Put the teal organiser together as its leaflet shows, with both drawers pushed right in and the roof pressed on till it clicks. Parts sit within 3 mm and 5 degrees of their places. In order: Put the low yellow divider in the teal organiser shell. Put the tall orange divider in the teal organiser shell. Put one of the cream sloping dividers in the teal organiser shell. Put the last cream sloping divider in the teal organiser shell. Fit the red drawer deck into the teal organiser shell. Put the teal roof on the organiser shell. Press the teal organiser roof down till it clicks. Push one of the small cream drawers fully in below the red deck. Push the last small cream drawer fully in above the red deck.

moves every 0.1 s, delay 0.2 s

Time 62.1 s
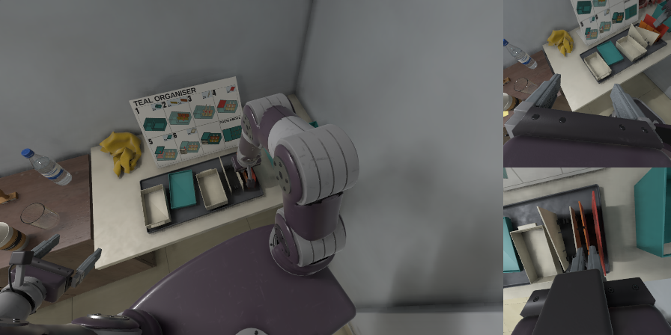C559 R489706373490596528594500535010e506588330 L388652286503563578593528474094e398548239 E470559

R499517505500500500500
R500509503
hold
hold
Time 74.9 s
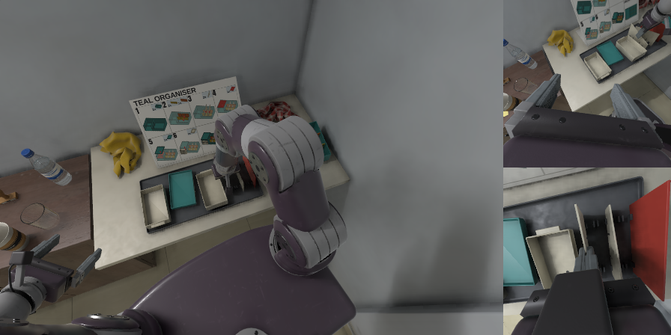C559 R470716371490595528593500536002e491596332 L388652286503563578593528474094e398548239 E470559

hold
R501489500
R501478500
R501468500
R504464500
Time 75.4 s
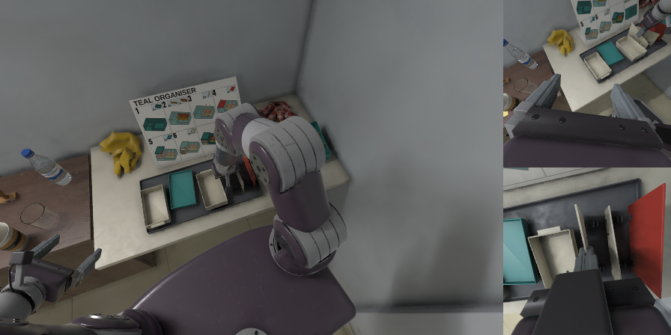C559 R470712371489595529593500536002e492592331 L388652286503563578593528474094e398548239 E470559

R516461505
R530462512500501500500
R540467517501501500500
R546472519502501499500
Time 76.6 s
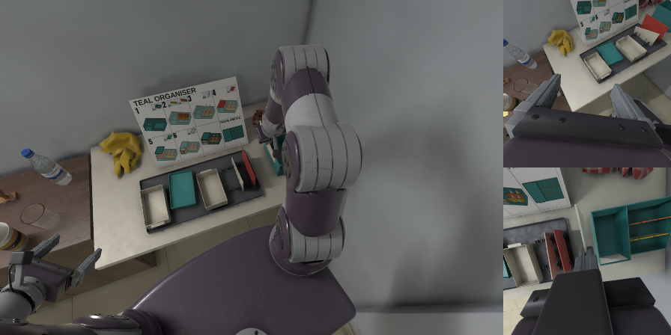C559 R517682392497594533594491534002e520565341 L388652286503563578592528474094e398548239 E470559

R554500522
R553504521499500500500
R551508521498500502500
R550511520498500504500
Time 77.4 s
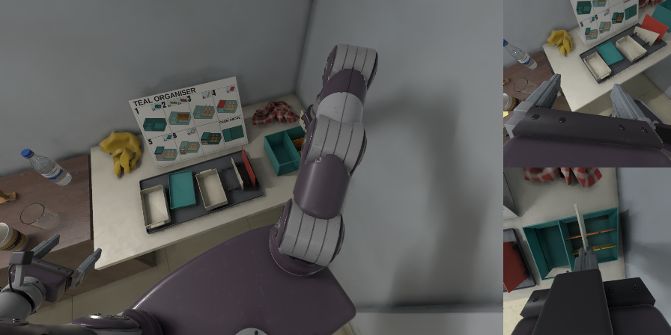C559 R557689410493596528594497535002e547578352 L388652286503563578592528474094e398548239 E470559

R511505504
hold
hold
hold
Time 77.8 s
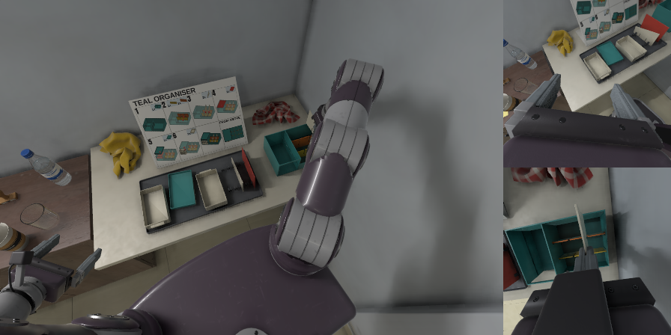C559 R563692412490595528594500535002e552584353 L388652286503563578592528474094e397548239 E470559

R500498499500500501500
hold
R500503499
R499510498
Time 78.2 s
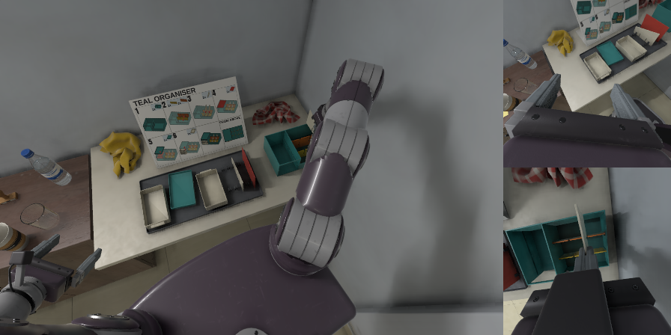C559 R563691412489595528594500535002e552584353 L388652286503563578592528474094e398548239 E470559

R499516498
R500519499
R500518499
R500515499
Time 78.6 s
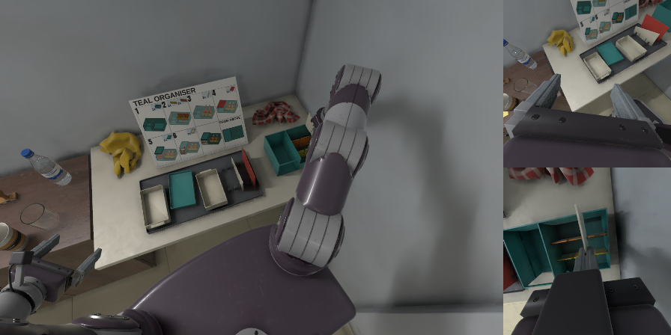C559 R562698412489595528594501535002e552589354 L388652286503563578592528474094e398548239 E470559

R500512499
R500510499
R500510499
R500509499
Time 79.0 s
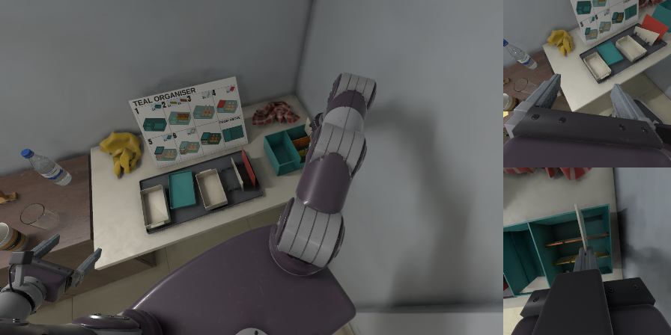C559 R562704412489595528594501535002e553595355 L388652286503563578592528474094e398548239 E470559

R500512499
R500515499
R500516499
R500514499
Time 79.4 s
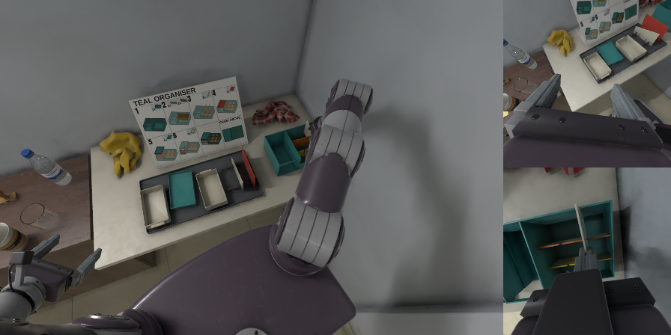C559 R562710412489595528594501535002e553600356 L388652286503563578592528474094e398548239 E470559

R500511499
R500509499
R500505499
hold
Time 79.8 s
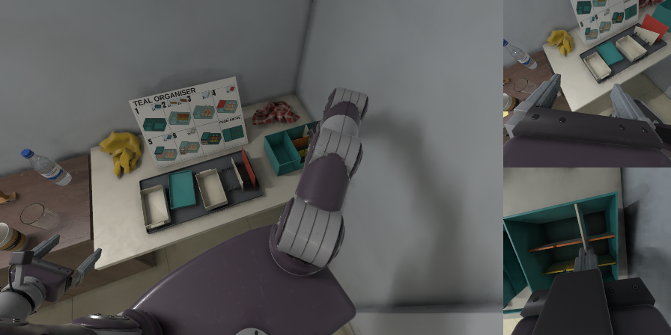C559 R562715412489595528594501535002e553605356 L388652286503563578592528474094e398548239 E470559

hold
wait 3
R499499498
hold
hold
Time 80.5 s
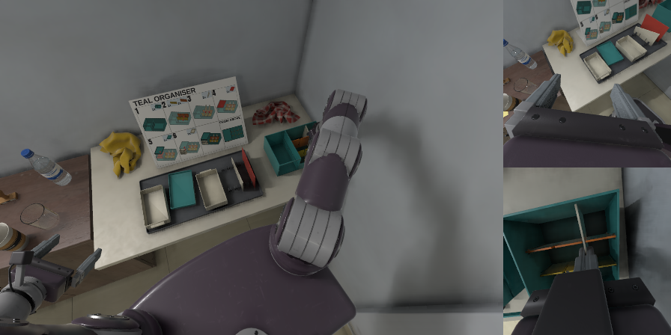C559 R562716412489595528594500535002e553606356 L388652286503563578592528474094e398548239 E470559

R499498499
hold
R499499499500500500514
R499499498500500500508
hold
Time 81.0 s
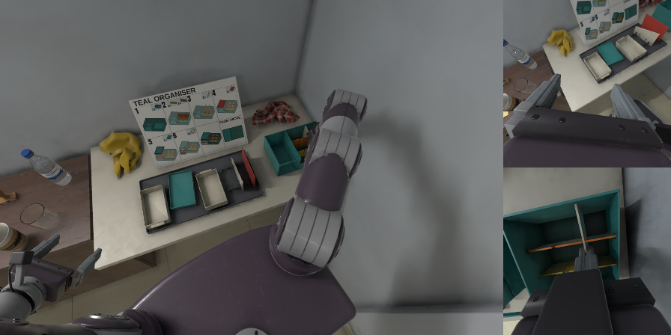C559 R562716412489595528594500535002e553606356 L388652286503563578592528474094e397548239 E470559

hold
hold
hold
hold
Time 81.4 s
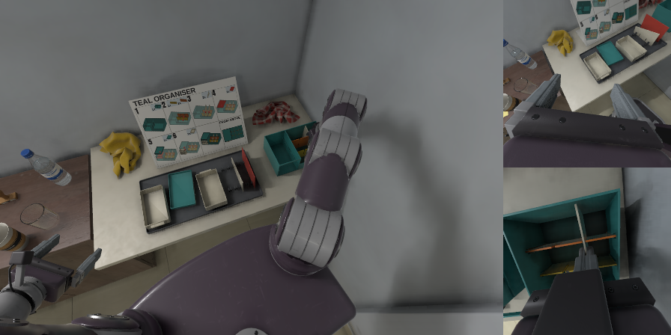C559 R562716412489595528594500535009e553606356 L388652286503563578592528474094e397548239 E470559

hold
R501497499
R502488496
R502477492
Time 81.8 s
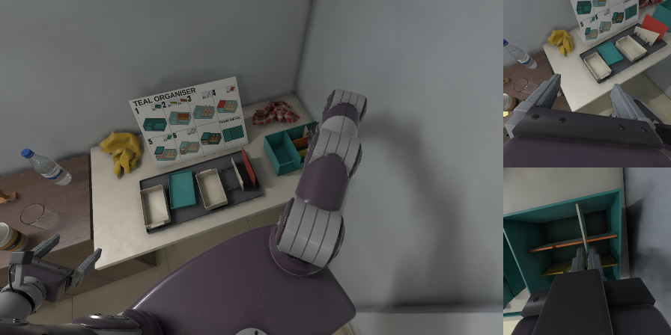C559 R562716412489595528594500535010e553605356 L388652286503563578592528474094e398548239 E470559

R498467488
R491463483499500500500
R474471480497500499500
R457484478495500499500
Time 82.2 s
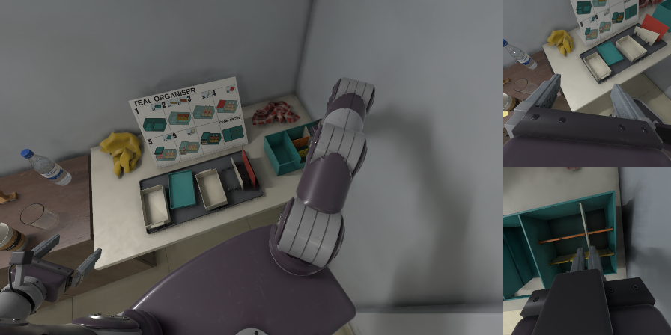C559 R561704408489595528594500535010e552592354 L388652286503563578592528474094e397548239 E470559

R448492478494500498500
R446494478494500498500
R446496478494500498500
R447497477494500499500
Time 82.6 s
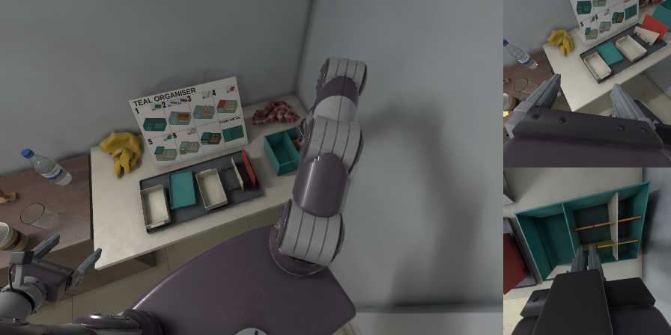C559 R542699399492597521594500535010e540581355 L388652286503563578592528474094e398548239 E470559

R447497477494500499500
R447498477494500499500
R446499478494499499500
R446500478494499498500
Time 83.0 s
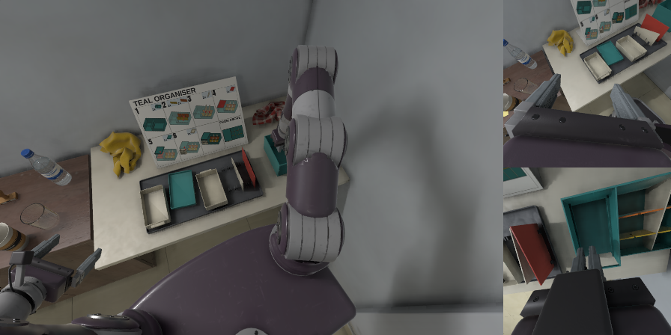C559 R520698390495599513594500535010e523576356 L388652286503563578592528474094e398548239 E470559

R446501478494500498500
R447502478494500499500
R451502480495500499500
R456503481496500499500
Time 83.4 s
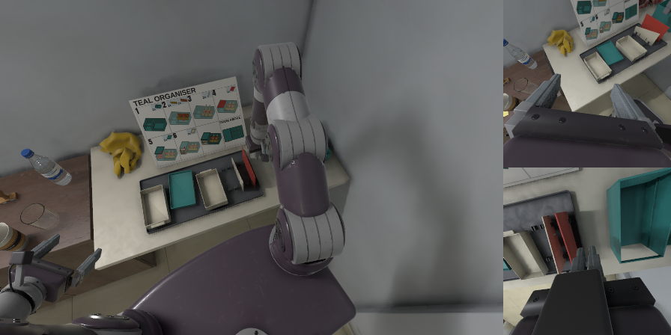C559 R498699381498600505594500535010e506576354 L388652286503563578592528474094e398548239 E470559

R465503485496500500500
R475502489497500500500
R487501495
R496500498
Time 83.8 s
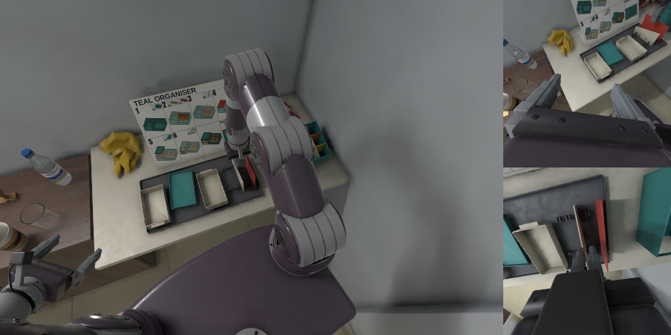C559 R483700374501600500594499535010e494578351 L388652286503563578593528474094e398548239 E470559

hold
hold
hold
hold
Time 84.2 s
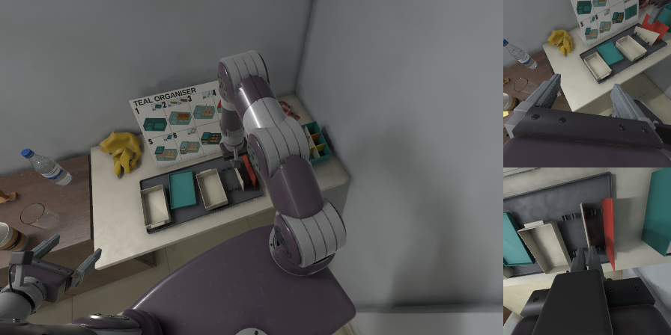C559 R482701374500600499594500535010e493578350 L388652286503563578592528474094e398548239 E470559

R501500500
hold
hold
R501499500
hold
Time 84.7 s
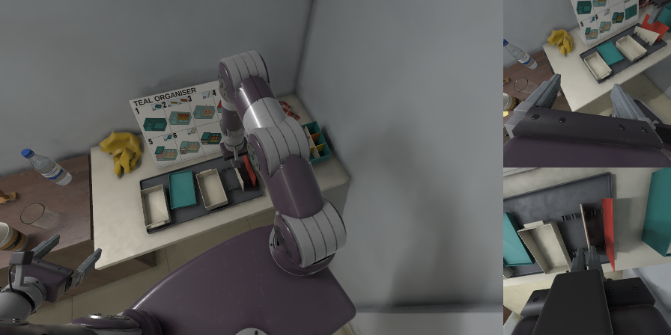C559 R482701374500600499594500535010e493578350 L388652286503563578592528474094e398548239 E470559

R501501500
R501510499
R501519499
R501524500
R501524500
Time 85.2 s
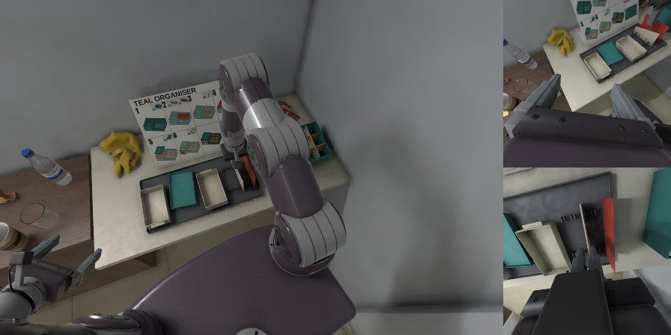C559 R482705374500600499594500535010e493582352 L388652286503563578592528474094e398548239 E470559

R502521499
R501518499
R501510499
R501503499
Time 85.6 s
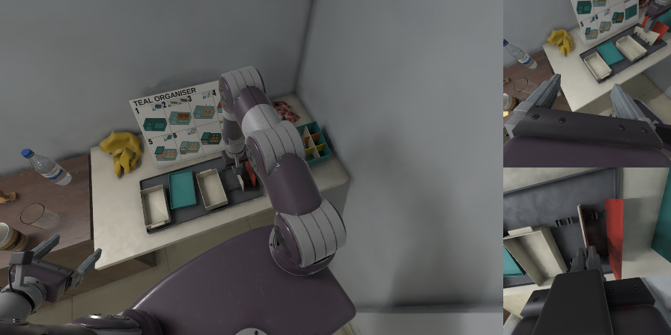C559 R482715374500600499594500535010e492591353 L388652286503563578592528474094e398548239 E470559

hold
R501499500500499500490
hold
hold
R500499499
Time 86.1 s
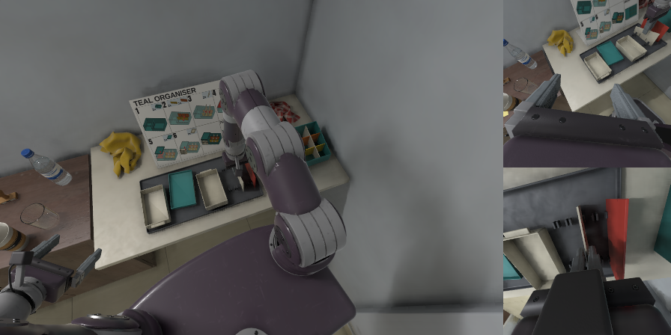C559 R482716374500600499593500536002e492592354 L388652286503563578592528474094e398548239 E470559

hold
hold
hold
R501490499
R501479499
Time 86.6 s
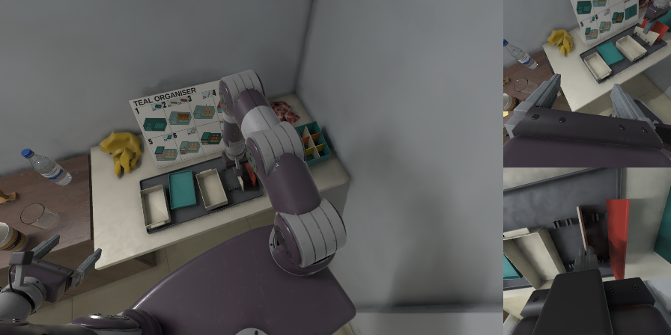C559 R482716374500600499593500536002e492592354 L388652286503563578592528474094e398548239 E470559

R501469499
R501462499500501500500
R502454500500502500500
R504450501499504500500
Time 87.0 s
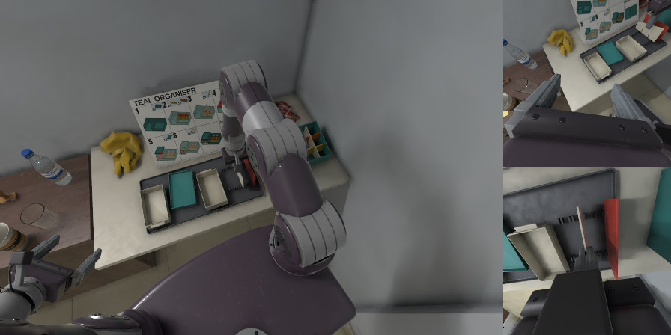C559 R482704374500600500594500535002e493581351 L388652286503563578592528474094e398548239 E470559

R509461503499510500500
R514476505499516500500
R516489507500519500500
R516495507500519500500
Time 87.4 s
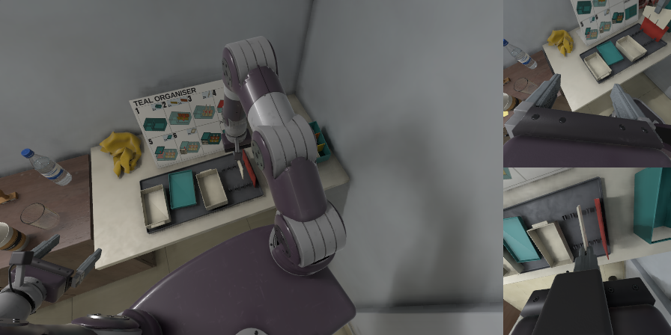C559 R485688376500600500598500522002e498568347 L388652286503563578593528474094e398548239 E470559

R515498507500519500500
R515498507500519500500
R515498506500519500500
R516498506501519500500
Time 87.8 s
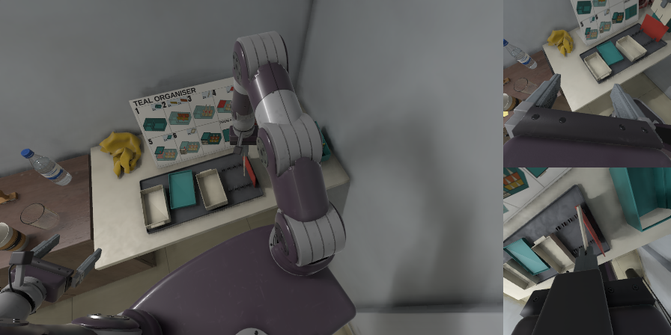C559 R491687379500600499600500494002e502567348 L388652286503563578592528474094e398548239 E470559

R516498506501519500500
R516498506500519500500
R515499506500519500500
R515499506500519500500
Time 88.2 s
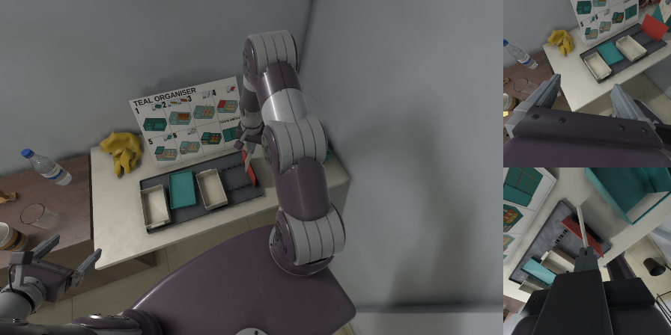C559 R498686382499600500594500466002e507567350 L388652286503563578592528474094e398548239 E470559

R515499506500518500500
R515499506500518500500
R515499506500519500500
R515499506501519500500
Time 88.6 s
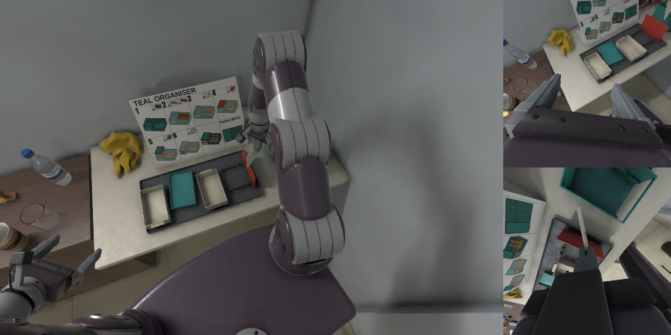C559 R504686385499600500582500442002e511568351 L388652286503563578592528474094e398548239 E470559

R515499506501519500500
R515499506500519500500
R516499506500519500500
R516500506500519500500
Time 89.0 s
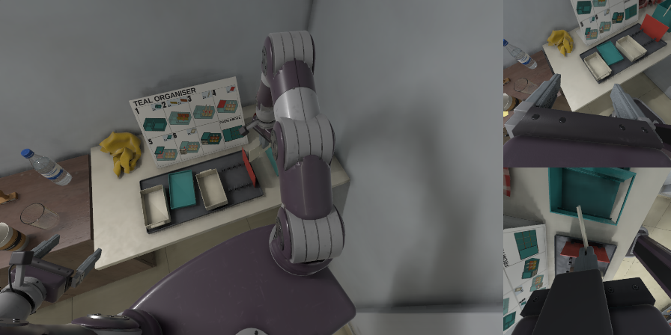C559 R510686388499600500562501422002e515569352 L388652286503563578592528474094e398548239 E470559

R515500506500519500500
R515499506500518500500
R515499506501518500500
R515500506501519500500
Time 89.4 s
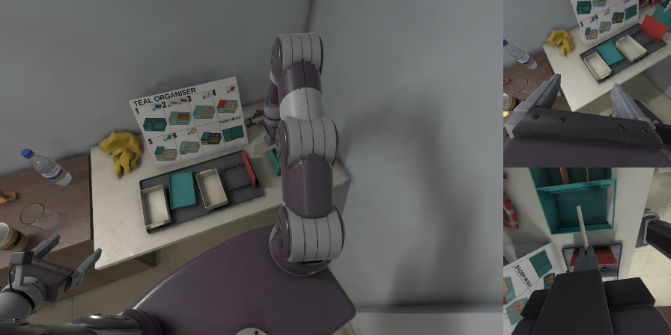C559 R516687391499600500538500408002e519570353 L388652286503563578592528474094e398548239 E470559

R515500506500519499500
R515500506500519500500
R515500506500519500500
R515500506500519500500
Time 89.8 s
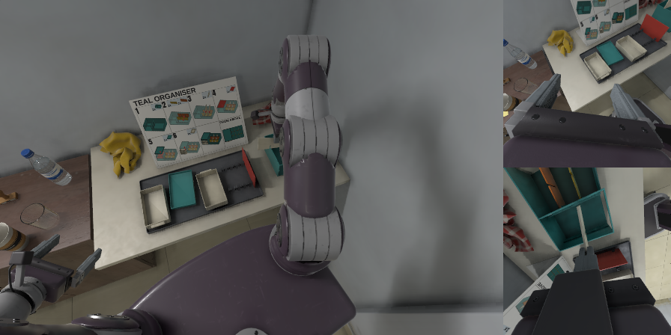C559 R522687394500600500511500401002e523571354 L388652286503563578592528474094e398548239 E470559

R515500506501518500500
R515500506501519500500
R515500506500519500500
R515500506500519500500
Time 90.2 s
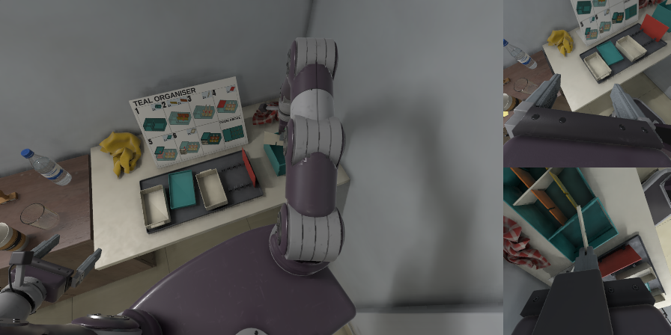C559 R528687397500600501483500401002e527573355 L388652286503563578592528474094e398548239 E470559

R515501506501518500500
R515500506501518500500
R515500506500519500500
R514501506500519500500
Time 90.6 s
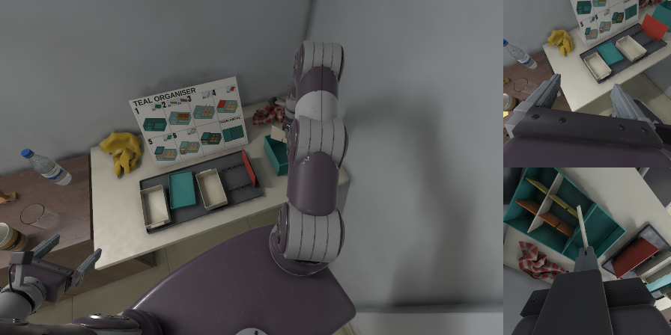C559 R535688400500600501457501410002e531576356 L388652286503563578592528474094e398548239 E470559

R515501506500519500500
R515501506501519500500
R515501505501519500500
R515501506501519499500
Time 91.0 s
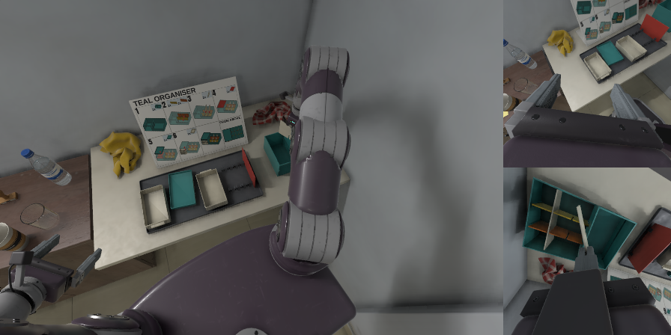C559 R541689403500600500433500426002e534579356 L388652286503563578592528474094e398548239 E470559

R514501506500518500500
R514502506500518500500
R514502505500518500500
R512502504500516500500
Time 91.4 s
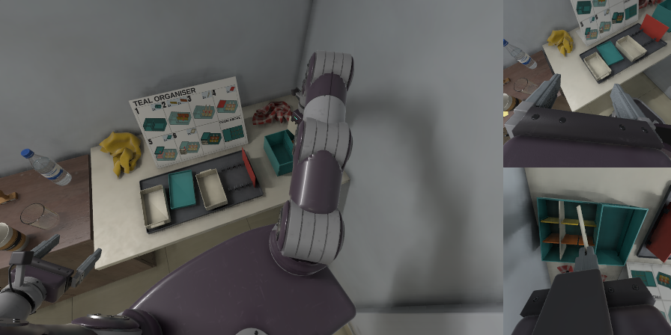C559 R547690406500600501416500446002e538582357 L388652286503563578592528474094e398548239 E470559

R510501503501512500500
R507500502501508500500
R503499501500505500500
R501499500
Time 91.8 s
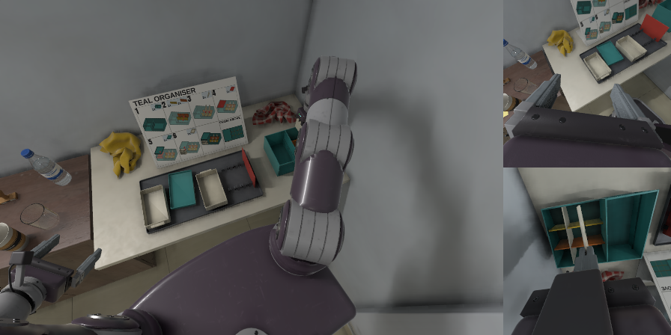C559 R551691407500600501407500463002e540585357 L388652286503563578592528474094e398548239 E470559

hold
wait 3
R499499498
hold
R499498498
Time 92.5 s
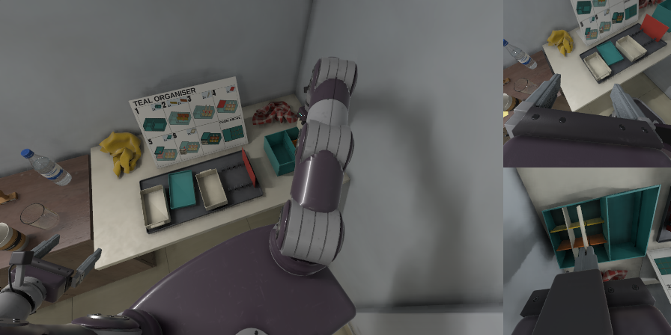C559 R551691408500600500406500465002e540586358 L388652286503563578592528474094e398548239 E470559

hold
hold
R500499499
R500503499
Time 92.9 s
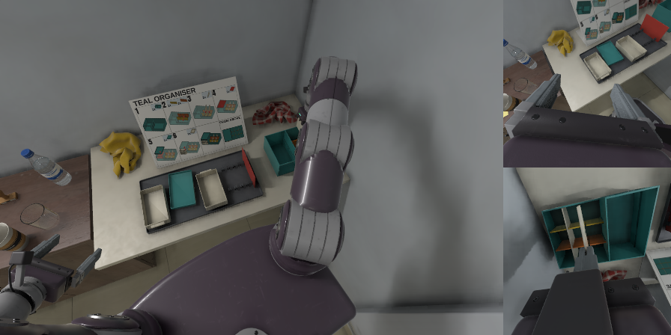C559 R551691407500600500406500465002e540585358 L388652286503563578592528474094e398548239 E470559

R500510500499499500500
R499516500
R499519501
R500519499
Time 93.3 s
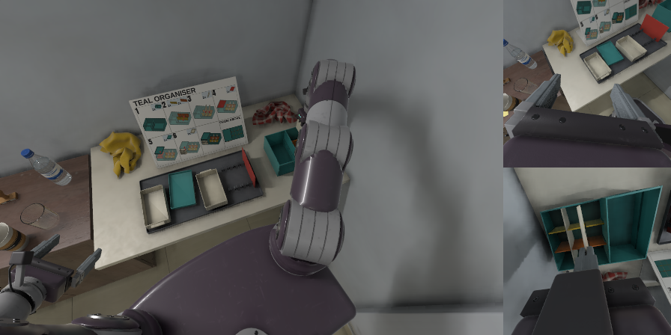C559 R551695408500600499407500464002e540590359 L388652286503563578592528474094e398548239 E470559

R501516499
R501513499
R500511499
R499510499
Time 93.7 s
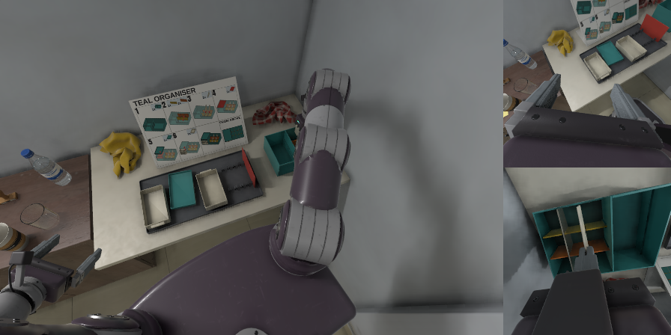C559 R551703408500600499407500464002e541596360 L388652286503563578592528474094e398548239 E470559

R500509499
R500512499
R500515499
R500516499
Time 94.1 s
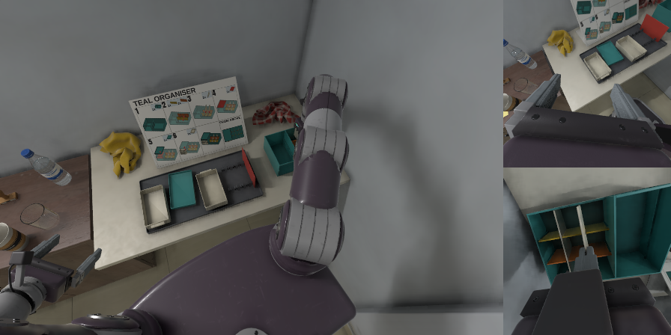C559 R551708408500600499407500464002e541601360 L388652286503563578592528474094e398548239 E470559

R500514499
R500512499
R500510499
R500506499
